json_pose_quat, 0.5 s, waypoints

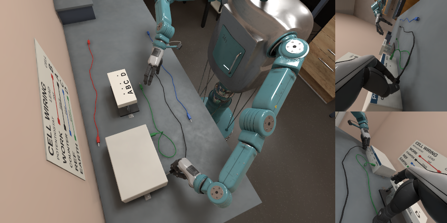R 526 -11 1003, 24 24 -94, 66 67 34, 96, tips 15 -12 123, 21 106 124, 4 106 125. L 594 421 929, 44 -25 -86, -10 94 -32, 1, tips 16 -35 124, 16 -57 125, 6 -45 63. Base. Camera 725 553 1711, -24 -44 -87, -92 38 6
{"right": {"position": [0.526, -0.011, 1.003], "rotation": [0.068, 0.376, 0.910, 0.161], "gripper": 0.096, "thumb": [0.015, -0.012, 0.123], "index": [0.021, 0.106, 0.124], "middle": [0.004, 0.106, 0.125]}, "left": {"position": [0.594, 0.421, 0.929], "rotation": [0.217, -0.083, 0.961, -0.146], "gripper": 0.001, "thumb": [0.016, -0.035, 0.124], "index": [0.016, -0.057, 0.125], "middle": [0.006, -0.045, 0.063]}, "base": [0.000, 0.000, 0.000]}

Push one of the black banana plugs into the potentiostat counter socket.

{"right": {"position": [0.526, -0.012, 1.004]}, "left": {"position": [0.595, 0.420, 0.929], "rotation": [0.223, -0.051, 0.969, -0.098], "gripper": 0.000, "thumb": [0.018, -0.051, 0.118], "index": [0.019, -0.042, 0.119]}, "base": [0.000, -0.001, 0.000]}
